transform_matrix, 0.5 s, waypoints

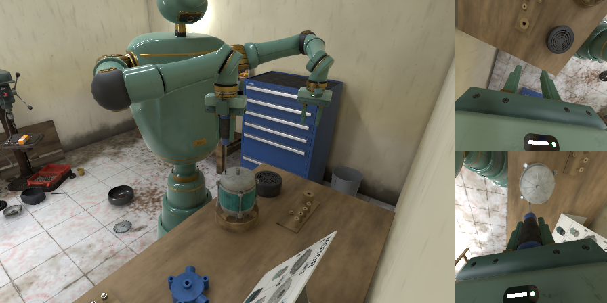R 381 -42 347, 3 -3 -100, 76 64 1, 29. L 391 337 312, 0 0 -100, -86 -50 0, 40. Base. Camera 971 -456 676, -72 52 -47, 58 82 1
right matrix: -0.644 0.765 0.033 0.381 0.764 0.644 -0.031 -0.042 -0.045 0.005 -0.999 0.347; gripper: 0.029
left matrix: 0.504 -0.864 0.000 0.391 -0.864 -0.504 0.003 0.337 -0.003 -0.002 -1.000 0.312; gripper: 0.040
base: 0.000 0.000 0.000

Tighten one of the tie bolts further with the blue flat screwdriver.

right matrix: -0.987 -0.154 0.043 0.361 -0.154 0.988 0.014 -0.042 -0.044 0.007 -0.999 0.336; gripper: 0.019
left matrix: 0.504 -0.864 0.001 0.391 -0.864 -0.504 0.003 0.337 -0.003 -0.002 -1.000 0.312
